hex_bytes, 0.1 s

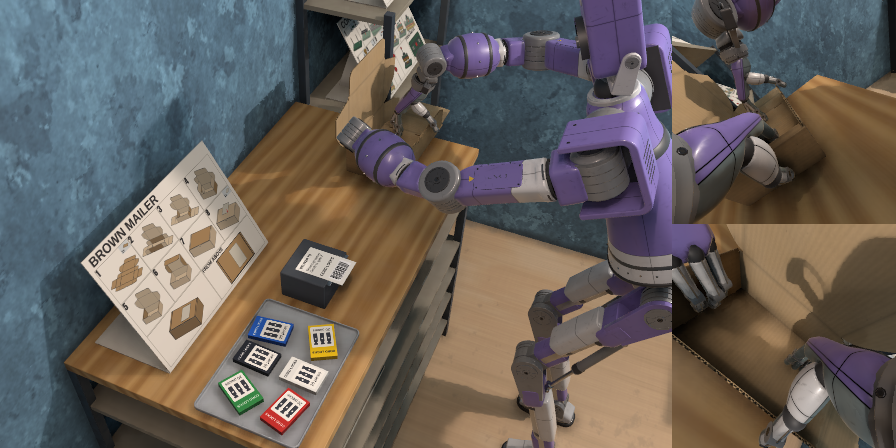R 226 1207 1674, 38 91 -15, -85 41 34, 96, tips 16 -8 123, 21 105 124, 4 107 125, -12 107 122. L 113 1213 1506, 4 100 7, -46 8 -88, 15, tips 15 -37 125, 21 -67 125, 3 -67 125, -13 -66 122. Base. Camera 2067, 0 68 73, 100 0 0

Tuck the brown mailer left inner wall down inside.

800800800800800800000800800800800800800800800800800800800800800800800800800EE580D7D97DB8008277F080D8167F4800800800800800800
